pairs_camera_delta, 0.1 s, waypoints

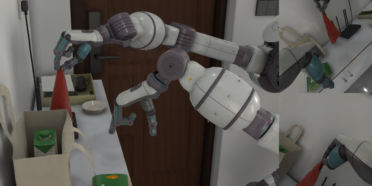R -259 -87 1280, -57 82 6, -71 -46 -53, 0, tips 22 49 151, 27 66 153, 9 56 79. L -24 110 1194, -2 92 39, 100 4 -5, 72, tips 21 6 153, 21 -119 156, 8 -54 93. Camera 1679, 1 -93 -37

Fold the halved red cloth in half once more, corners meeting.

R: position x=+21 y=-5 z=+4 rotation rx=-0.2 ry=+5.7 rz=+2.3 thumb thumb_x=+2 thumb_y=+18 thumb_z=-7 index index_x=+1 index_y=-16 index_z=-7 middle middle_x=+0 middle_y=+0 middle_z=+0 | L: position x=+13 y=-4 z=+16 rotation rx=+6.1 ry=-6.7 rz=+0.7 grip=-18 thumb thumb_x=+0 thumb_y=-15 thumb_z=+0 index index_x=+0 index_y=+10 index_z=-1 middle middle_x=+0 middle_y=+0 middle_z=+0
